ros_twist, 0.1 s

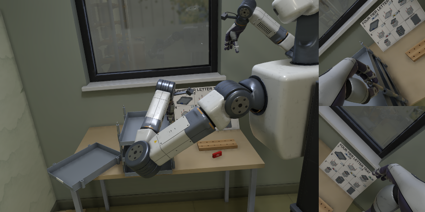R 609 -47 553, 0 0 -100, 100 0 0, 96, tips 15 -12 123, 21 106 124, 4 106 125, -13 107 122, -28 104 102. L 455 339 282, 6 0 -100, -98 20 -6, 3, tips 15 -39 124, 24 -58 125, 6 -57 125, -10 -43 56, -22 -42 51. Base. Camera -579 564 761, 92 -16 -36, -20 -98 -8

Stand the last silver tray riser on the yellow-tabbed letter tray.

right_twist: {linear: {x: 0.000, y: 0.000, z: 0.000}, angular: {x: 0.00, y: 0.00, z: 0.00}}
right_gripper: {position: 0.096}
right_thumb: {thumb_x: 0.000, thumb_y: 0.000, thumb_z: 0.000}
right_index: {index_x: 0.000, index_y: 0.000, index_z: 0.000}
right_middle: {middle_x: 0.000, middle_y: 0.000, middle_z: 0.000}
right_ring: {ring_x: 0.000, ring_y: 0.000, ring_z: 0.000}
right_little: {little_x: 0.000, little_y: 0.000, little_z: 0.000}
left_twist: {linear: {x: 0.000, y: 0.000, z: 0.000}, angular: {x: 0.00, y: 0.00, z: 0.00}}
left_gripper: {position: 0.000}
left_thumb: {thumb_x: 0.000, thumb_y: 0.000, thumb_z: 0.000}
left_index: {index_x: 0.000, index_y: 0.000, index_z: 0.000}
left_middle: {middle_x: 0.000, middle_y: 0.000, middle_z: 0.000}
left_ring: {ring_x: 0.000, ring_y: 0.000, ring_z: 0.000}
left_little: {little_x: 0.000, little_y: 0.000, little_z: 0.000}
cmd_vel: {linear: {x: 0.000, y: 0.000}, angular: {z: 0.00}}
